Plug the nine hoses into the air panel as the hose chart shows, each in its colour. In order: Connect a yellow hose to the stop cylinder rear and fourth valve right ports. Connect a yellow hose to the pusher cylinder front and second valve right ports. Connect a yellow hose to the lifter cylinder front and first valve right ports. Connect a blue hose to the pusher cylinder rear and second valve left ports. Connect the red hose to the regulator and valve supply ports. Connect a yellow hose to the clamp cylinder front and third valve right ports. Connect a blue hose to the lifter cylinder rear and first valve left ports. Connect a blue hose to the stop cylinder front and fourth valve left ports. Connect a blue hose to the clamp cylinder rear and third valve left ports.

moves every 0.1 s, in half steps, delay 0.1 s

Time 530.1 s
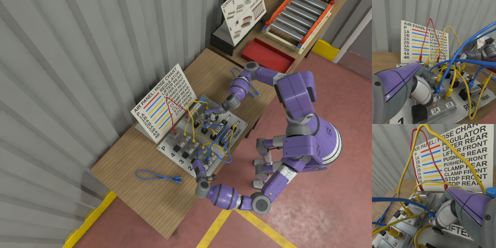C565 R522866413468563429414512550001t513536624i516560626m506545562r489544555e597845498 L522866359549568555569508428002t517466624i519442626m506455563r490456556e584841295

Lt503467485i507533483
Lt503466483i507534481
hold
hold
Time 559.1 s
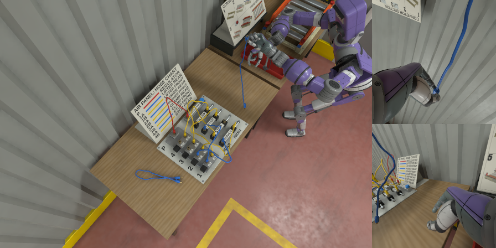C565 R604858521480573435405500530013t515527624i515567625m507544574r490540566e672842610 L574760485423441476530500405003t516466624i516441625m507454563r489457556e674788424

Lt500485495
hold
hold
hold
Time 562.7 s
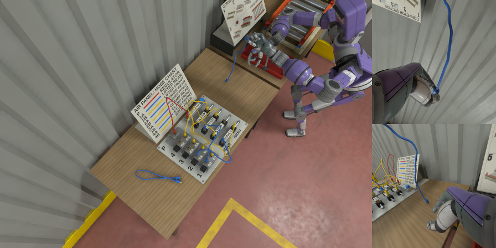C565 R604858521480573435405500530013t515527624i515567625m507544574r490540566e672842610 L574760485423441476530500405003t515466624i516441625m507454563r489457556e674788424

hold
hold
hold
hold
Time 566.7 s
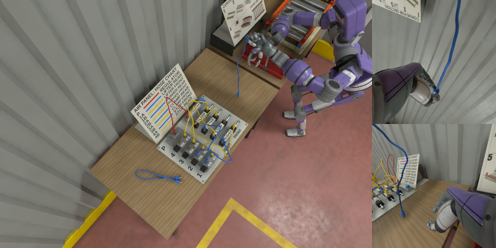C565 R604858521480573435405500530013t515527624i515567625m507544574r490540566e672842610 L574760485423441476530500405003t515466624i516441625m507454563r489457556e674788424

R487512485
R478520471496500500500
R473528460492500498500
R468534451490500497500
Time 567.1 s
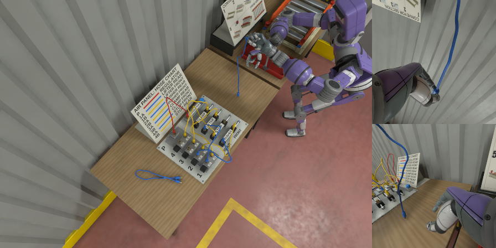C565 R602860518480572434404501530017t515524625i515570625m507544575r490540566e671844606 L574760485423441476530500405003t515466624i516441625m507454563r489457556e674788424

R464538447490500497500
R462538446489502499500e484518447
R461540443489502499500
R462538446489500499500
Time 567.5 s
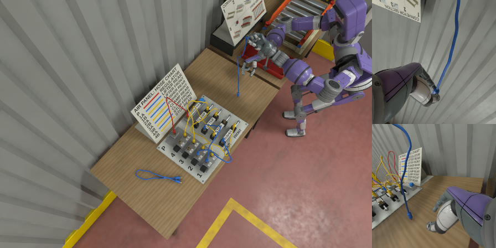C565 R594868507482568429405505529018t515524625i515570625m507544575r490540566e667848596 L574760485423441476530500405003t515466624i516441625m507454563r489457556e674788424

R462540446490500497500
R465534449492502498500
R470528452494502499500
R477522455496500500500
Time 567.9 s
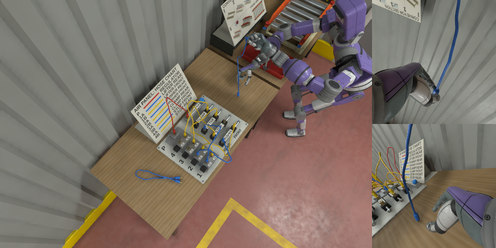C565 R586875495483563424405509529018t515524625i515570625m507544575r490540566e665851583 L574760485423441476530500405003t515466624i516441625m507454563r489457556e674788424

R484516461497500501500
R486510464
R489506468e493492465
R490502471e494490468
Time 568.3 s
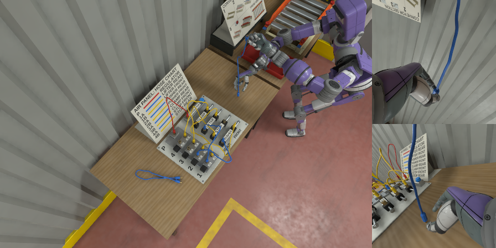C565 R582879486483561423405510529018t515524625i515570625m507544575r490540566e664852573 L574760485423441476530500405003t515466624i516441625m507454563r489457556e674788424

R493504474e497492470
R495502479
R495502487
L500500500
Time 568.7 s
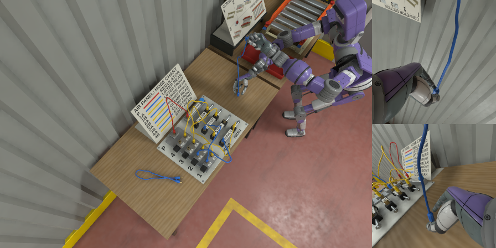C565 R581880481483561423405510529018t515524625i515570625m507544575r490540566e663850567 L574760485423441476530500405003t515466624i516441625m507454563r489457556e674788424

hold
R500500500
hold
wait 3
R501500498497500496500t500506500i500496500
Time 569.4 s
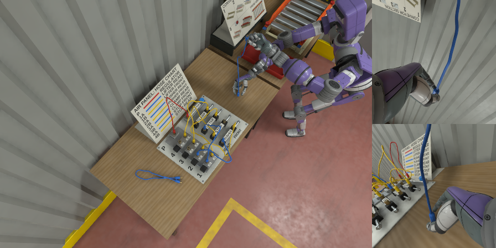C565 R580880480483561423405509529018t515524625i515570625m507544575r490540566e663850566 L574760485423441476530500405003t515466624i516441625m507454563r489457556e674788424

R499500497496500496500
Rt500506500i500496500
R499500497498500499500t500505500i500495500
Rt500504500
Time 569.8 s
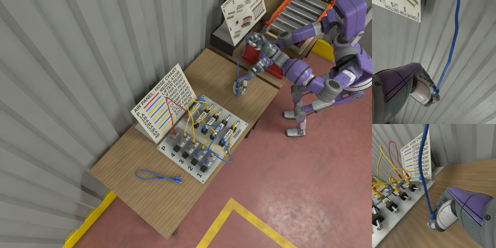C565 R580880479484560422405512529010t515530625i515566625m507544575r490540566e663850565 L574760485423441476530500405003t515466624i516441625m507454563r489457556e674788424

R500500500t500504500i500495500
Rt500505500i501495500
Rt500505500i501495500
Rt500501499i500498499
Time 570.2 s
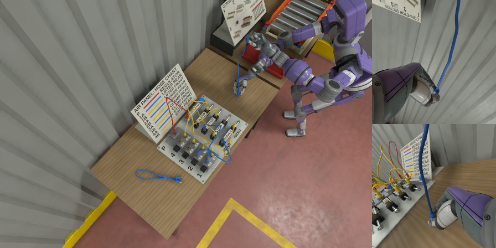C565 R580880479484560421405512529003t515534625i516561626m507544575r490540566e663850565 L574760485423441476530500405003t515466624i516441625m507454563r489457556e674788424

Rt501510496i502489496m500500498r500500499
Rt502520492i503480492m500500497r500500497
Rt503527489i505475489
Ri504476489m500500497r500500497
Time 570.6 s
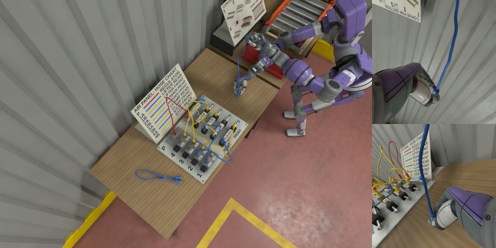C565 R580880479484560421405512529001t515535624i516559625m507544572r490540564e663850565 L574760485423441476530500405003t515466624i516441625m507454563r489457556e674788424

Rm500500497r500500497
Rm500500497
R500496500501500503500i503476489m500500497r500500497 L500500500501500498500
R501492498501500507500 L500502500502500496500
